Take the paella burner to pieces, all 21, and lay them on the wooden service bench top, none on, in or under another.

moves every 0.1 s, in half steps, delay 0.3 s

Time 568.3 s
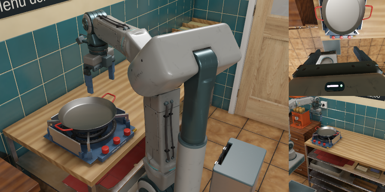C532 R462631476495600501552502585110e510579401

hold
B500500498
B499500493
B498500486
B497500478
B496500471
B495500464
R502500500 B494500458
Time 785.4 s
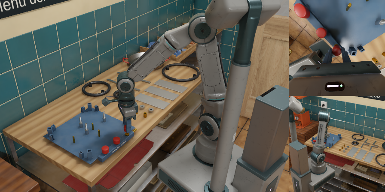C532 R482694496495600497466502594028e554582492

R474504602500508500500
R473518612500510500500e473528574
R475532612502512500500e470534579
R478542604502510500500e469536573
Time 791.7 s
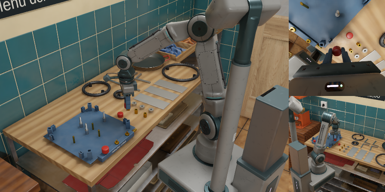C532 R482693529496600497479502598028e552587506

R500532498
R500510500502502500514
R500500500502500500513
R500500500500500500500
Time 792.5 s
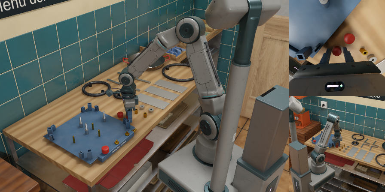C532 R482710532496600497480502598041e546591514

R498434498
R495414485500498500500
R489414471
R478428440500496500500
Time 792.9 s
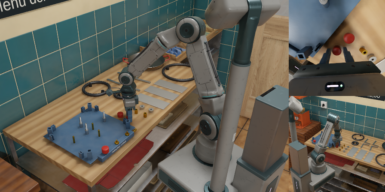C532 R482706532496600497480502598041e549589510

R470446411500494500500
R462468390500492500500
R458486377498490500500
R456504369498490500500
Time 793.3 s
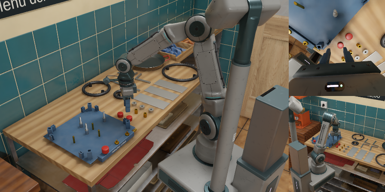C532 R479689522495600498478501598041e553584499

R457516367500492500500
R456522369500492500500
R460526376500492500500
R468524394e442522496
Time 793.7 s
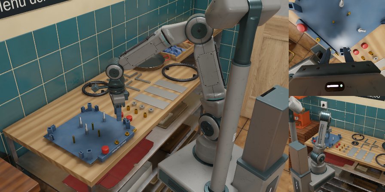C532 R469687495496600497471502596041e546585495

R476518419498498500500
R488510457
R497504486
hold
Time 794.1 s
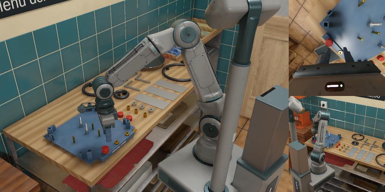C532 R461692470496600497467501594041e534590494

hold
R500518500500498502505
R502536500
R502540502500500500500
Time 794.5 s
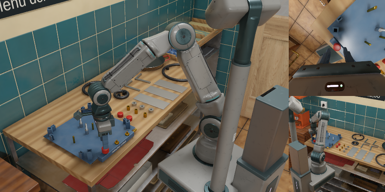C532 R460693466496600497467502594041e533590494

R500534502500500500497
R500518502
hold
R502500500
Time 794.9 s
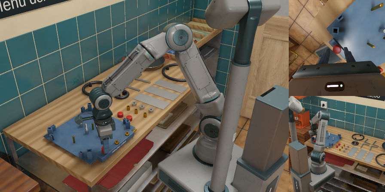C532 R460699466496600497466502594046e530592494

R502500500500500500477
hold
hold
hold
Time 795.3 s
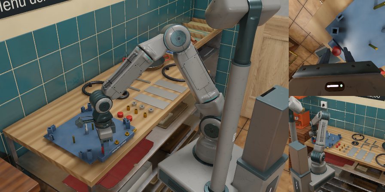C532 R461701466496600497466502594043e529592495

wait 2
R500472500
R500446504
R510432517500502500500
R525436537
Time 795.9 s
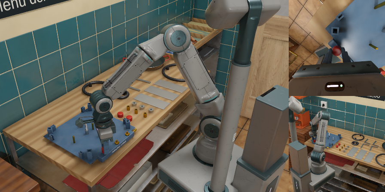C532 R461700466496600497466502594028e530592494

R539444570500504500500
R553456598500506500500
R564474611500508500500
R567492613500508498500
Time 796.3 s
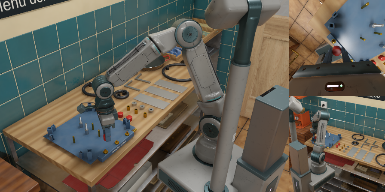C532 R465686475495600497468502595028e543586492

R567508615500508498500
R565522615500508498500
R562542610502508500500
R554564602502508500500
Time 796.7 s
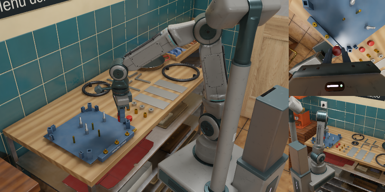C532 R478683496495600497473502596028e555582489

R543586578500506498500
R529598553500504498500
R516588526502502500500
R505566507
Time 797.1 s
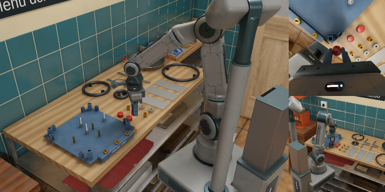C532 R491694519495600497479502598028e559582492

R500536500
R500512500500500500514
R500504500500502500513
hold
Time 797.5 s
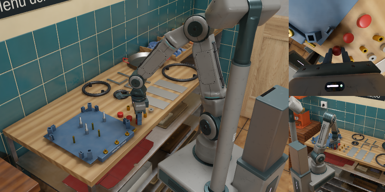C532 R494711524496600497480502598029e552586505

hold
hold
hold
R498472500
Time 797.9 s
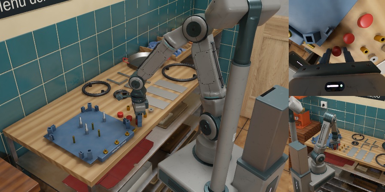C532 R494711524496600497481502598042e551587506

R496442500
R488416499500510500500
R476400502500520500500
R469390505500530500500
R465388505500540500540
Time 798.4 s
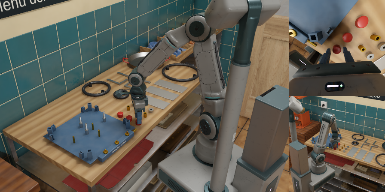C532 R493705524496600497481502598042e554585502

R461388506498544500540
R457388508498544500540
R459392508500540500528
R461398508500534500500
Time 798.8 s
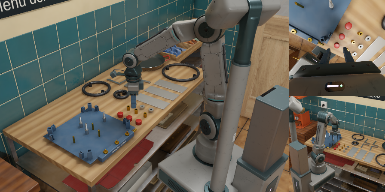C532 R486679525495600499506501600069e560581490

R467416507500524500500
R473438505500512498500
R484466502
R494490501500502500500
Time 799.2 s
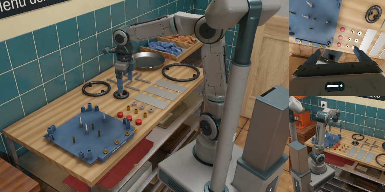C532 R479658527494600500531502595110e559581490

hold
hold
hold
hold
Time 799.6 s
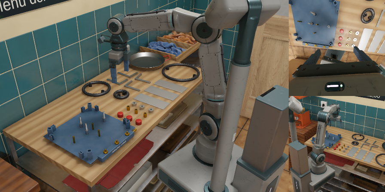C532 R475649528495600500537501593110e557582492

hold
hold
hold
hold
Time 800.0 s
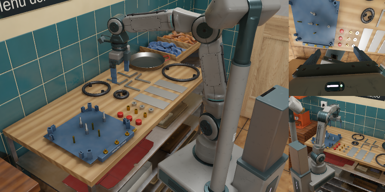C532 R475649528495600500537502593110e557582492

hold
hold
hold
hold
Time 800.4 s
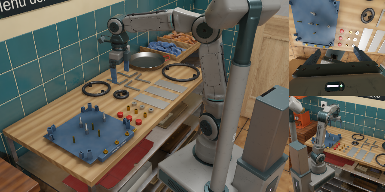C532 R475650528495600500537502593110e557582492

done
